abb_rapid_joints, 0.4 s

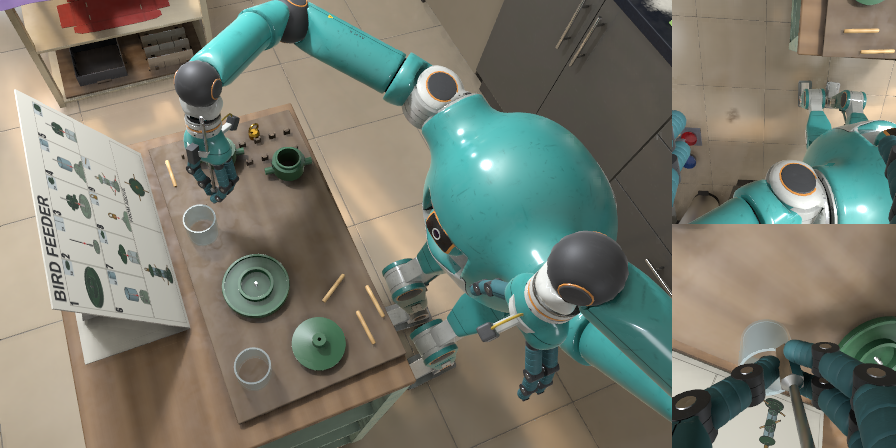R joints 118 75 -66 91 110 -92 -82, 553 -210 120, 9 24 -97, -63 76 13, 1, tips 0 -10 145, 12 8 146, -12 8 147. L joints 38 135 42 104 -28 115 -37, 262 264 314, 0 0 -100, 0 -100 0, 126, tips 0 75 145, 12 -74 147, -12 -74 147. Torso joints 379. Base. Camera 597 357 1019, -23 -41 -88, -93 37 7
T_ROB_R: MoveAbsJ [117.9,75.0,-65.9,91.4,109.7,-91.7,-81.9], vmax, fine, tool0;
T_ROB_R: g_MoveTo 1.2;
T_ROB_R: Set_thumb [0.0,-10.1,145.1];
T_ROB_R: Set_index [11.5,8.1,146.4];
T_ROB_R: Set_middle [-11.5,8.2,146.7];
T_ROB_L: MoveAbsJ [37.8,134.8,41.6,103.6,-28.3,115.2,-36.7], vmax, fine, tool0;
T_ROB_L: g_MoveTo 126.1;
T_ROB_L: Set_thumb [0.0,75.1,145.4];
T_ROB_L: Set_index [11.5,-74.1,146.5];
T_ROB_L: Set_middle [-11.5,-74.1,146.5];
Set_torso [379.4];
Set_base [0.0,0.0,0.0];

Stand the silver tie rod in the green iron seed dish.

T_ROB_R: MoveAbsJ [120.8,54.6,-65.7,79.7,111.7,-99.4,-121.1], vmax, fine, tool0;
T_ROB_R: g_MoveTo 0.0;
T_ROB_R: Set_thumb [0.0,5.3,137.6];
T_ROB_R: Set_index [11.5,-2.8,141.7];
T_ROB_R: Set_middle [-11.5,-2.4,142.0];
T_ROB_L: MoveAbsJ [38.1,135.0,41.8,103.1,-28.1,115.5,-36.7], vmax, fine, tool0;
Set_torso [377.2];
